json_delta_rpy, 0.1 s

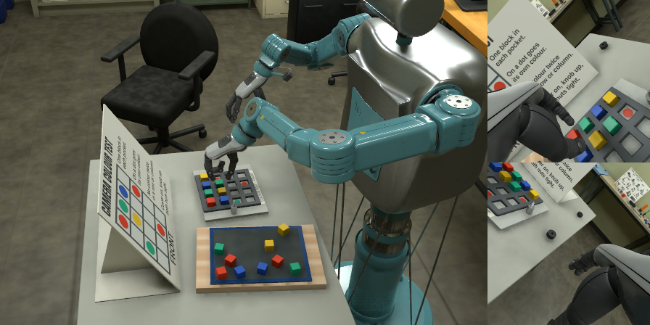R 353 -323 77, -11 0 -99, 99 0 -11, 96, tips 15 -12 123, 21 106 124, 4 106 125. L 527 -39 85, -1 0 -100, -98 18 1, 13, tips 15 -27 124, 15 -67 126, 6 -43 71. Base. Camera 837 1112 1024, -25 -76 -60, -95 30 2

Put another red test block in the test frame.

{"left": {"position": {"x": 3.6, "y": 22.3, "z": 0.5}, "rotation": {"roll": 0.0, "pitch": -0.1, "yaw": -3.7}}}
